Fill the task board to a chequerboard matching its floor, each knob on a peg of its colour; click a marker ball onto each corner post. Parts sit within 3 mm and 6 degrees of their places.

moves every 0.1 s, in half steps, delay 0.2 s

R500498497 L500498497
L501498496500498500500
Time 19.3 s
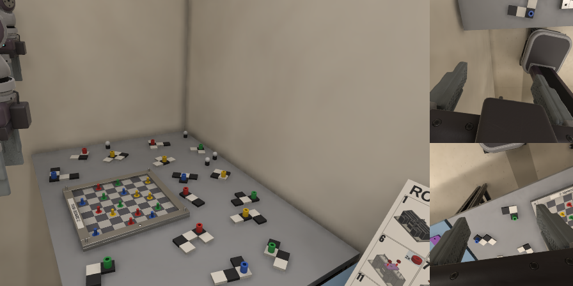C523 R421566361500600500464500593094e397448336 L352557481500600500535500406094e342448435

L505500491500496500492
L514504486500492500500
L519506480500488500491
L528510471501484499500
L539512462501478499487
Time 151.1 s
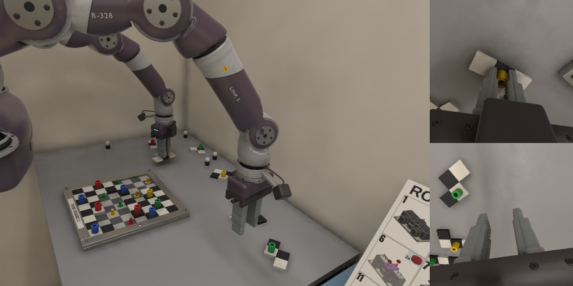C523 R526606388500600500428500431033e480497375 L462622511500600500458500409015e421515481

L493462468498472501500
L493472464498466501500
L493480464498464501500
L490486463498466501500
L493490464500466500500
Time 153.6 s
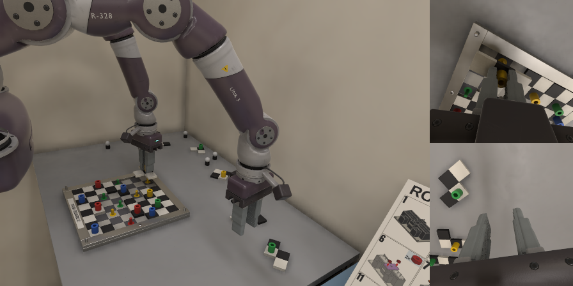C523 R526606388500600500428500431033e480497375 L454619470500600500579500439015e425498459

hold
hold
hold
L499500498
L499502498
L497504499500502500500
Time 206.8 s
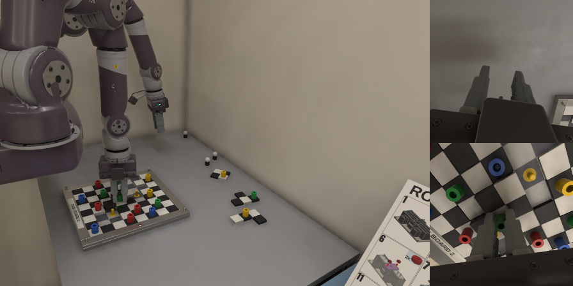C523 R442625435500600499597501525015e440498427 L454607534513599505540499409034e423488507

R501498497
hold
hold
R498500497
hold
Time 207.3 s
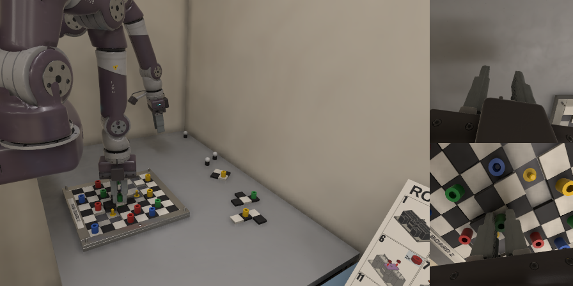C523 R442625435500600500597500525015e440498426 L454607534513599505540499409034e423488507

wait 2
R501500497
hold
R499502496
R498504497
R499506498
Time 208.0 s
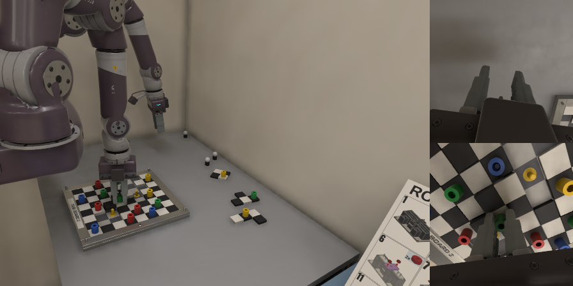C523 R443625435500600500597500525015e440498426 L454607534513599505540499409034e423488507

R501504497
R502502499
R502504499
hold
R501500497
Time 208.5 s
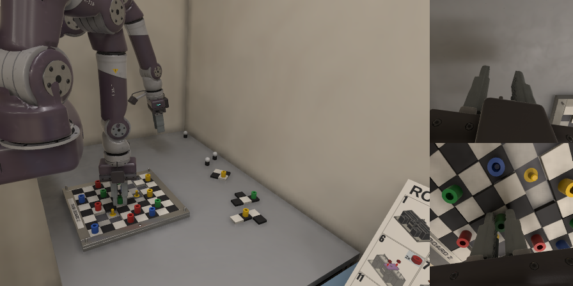C523 R443627435500600500597500525015e440500426 L454607534513599505540499409034e423488507

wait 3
R501500497
R501502497
hold
hold
R501500497500500500514
R501500497500500500512
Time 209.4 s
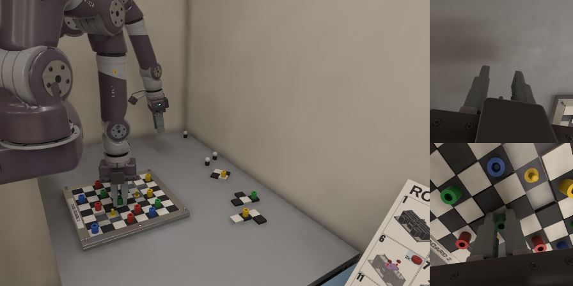C523 R443627435500600500597500525015e440501426 L454607534513599505540499409034e423488507

hold
hold
hold
hold
hold
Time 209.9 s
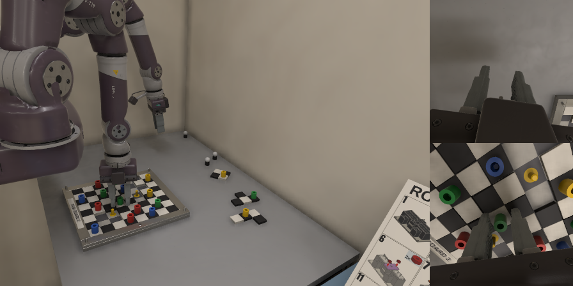C523 R443627435500600500597500525029e440501426 L454607534513599505540499409034e423488507

hold
hold
R499494498500500500507
R499486498
R499474498
R501464497
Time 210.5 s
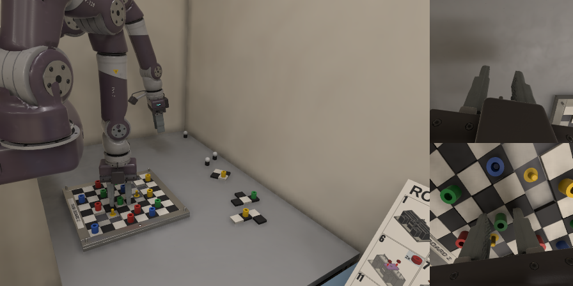C523 R443626435500600500597500525034e440499426 L454607534513599505540499409034e423488507

R509458496500494500500
R521456496500486500500
R533466495500478500500
R540478495500470500500
R546486497500466500500
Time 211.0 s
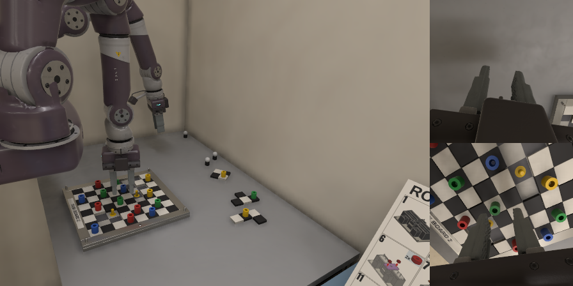C523 R447615434500600500594500535034e444489425 L454607534513599505540499409034e423488507

R550490496499464498500
R547494495499464498500
R546498497499464498500
R548500497500466500500
R547502495500466500500
